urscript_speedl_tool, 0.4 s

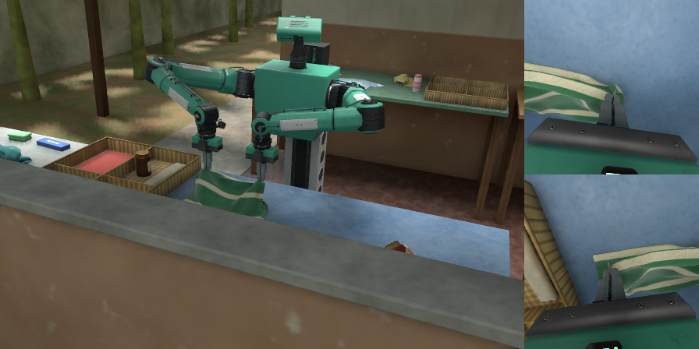R -190 781 1791, 0 100 0, 92 0 -40, 3. L 17 782 1700, 0 100 0, 92 0 -40, 3. Base. Camera 903, 1 41 91, 100 -2 0

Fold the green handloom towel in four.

speedl(in_tool([0.005, -0.001, 0.003, 0.00, 0.00, 0.00]), a=5) # right
rq_move(248) # right
speedl(in_tool([0.005, -0.001, 0.002, 0.00, 0.00, 0.00]), a=5) # left
rq_move(248) # left
set_base([0.000, 0.000, 0.000])
